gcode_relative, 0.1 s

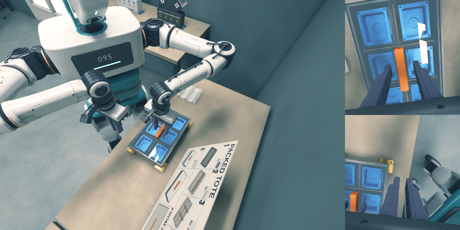R 306 -58 1025, 0 0 -100, -86 -51 0, 13. L 355 117 948, -1 -1 -100, -86 -51 1, 46. Base. Camera 694 -44 1629, -47 30 -83, 48 87 4

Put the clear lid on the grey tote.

T2 G91 G1 X0.0 Y0.0 Z0.0 A0.0 B0.0 C0.0 S49.1
